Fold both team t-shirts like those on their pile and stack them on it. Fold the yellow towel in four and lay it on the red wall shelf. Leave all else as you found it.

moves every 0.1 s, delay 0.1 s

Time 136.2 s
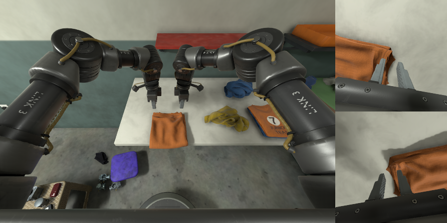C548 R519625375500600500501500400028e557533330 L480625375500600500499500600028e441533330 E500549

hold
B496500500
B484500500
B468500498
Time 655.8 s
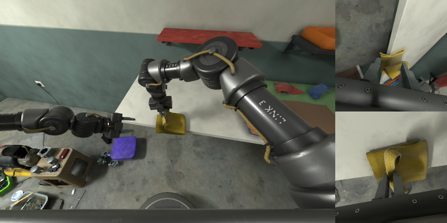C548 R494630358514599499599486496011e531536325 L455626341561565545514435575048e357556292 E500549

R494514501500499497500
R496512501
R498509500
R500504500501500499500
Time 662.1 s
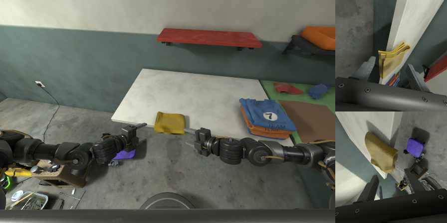C548 R522632329439553558518581445061e633596283 L469635337555548568509416553073e367589292 E500549

R503512504510514503500e475554458 L517512501508496501500e528544493
R499512506510515500504e462557461 L518512503508495500503e531543493
R497514507510516498500e451558460 L518513506509495500500
R494513509510517498500 L518514508509495500504
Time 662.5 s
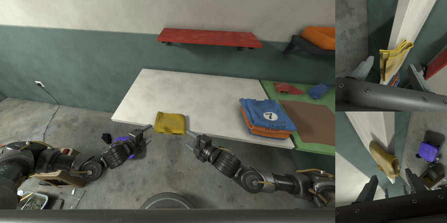C548 R524637329447540575502589454065e625616266 L477640338552541575508410544080e376604290 E500549

R491511511509517498500 L518514509509495501500
R489509512508515498503 L515511508507496501500
R489508512507512499500 L511508505506497500500
R492505509505508499500 L506504503504498500500
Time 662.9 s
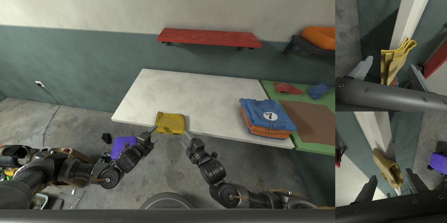C548 R522642333465532588496593465068e605634254 L484645341547533582506406534084e389617287 E500549

hold
L501500501500499500505
L501500500500500500500
R499500500
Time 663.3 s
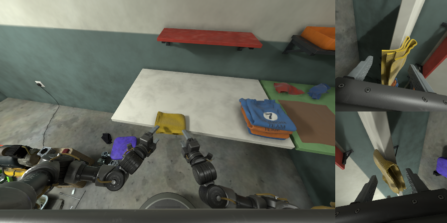C548 R520643335472528592495595469068e597637252 L485646342545530584506405531086e392619286 E500549

L500500500500500500497
hold
hold
hold
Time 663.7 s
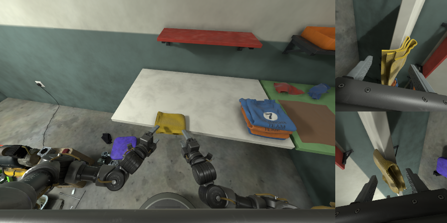C548 R519643335472528592495595469068e597638252 L485646342545530584505405531086e392620286 E500549

R499500504 L502500503
R498500508 L505499506
R497500513 L507499511
R496500516 L507499513
R495499518 L508499515
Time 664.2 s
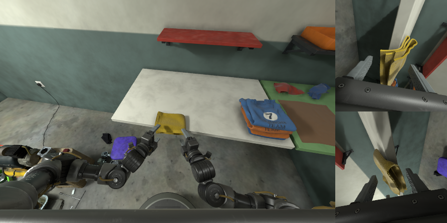C548 R519643338472528592495595469068e596637254 L487646344545530584505405531086e393619287 E500549

R495499518 L509499515
R495500517 L510498515
R495499516 L509498515e507493513
R496499513 L506498512
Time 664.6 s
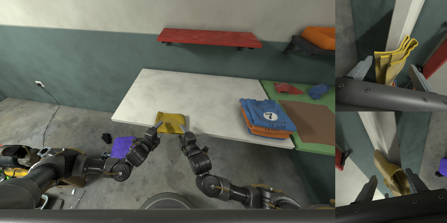C548 R517643345472528592495595469068e594637260 L490645350545530584505405531086e396618291 E500549

R497499510500500500490 L504500508500500500485
R499499505 L502497504
R499497501501500500481 L501494501501500500475
L500493498
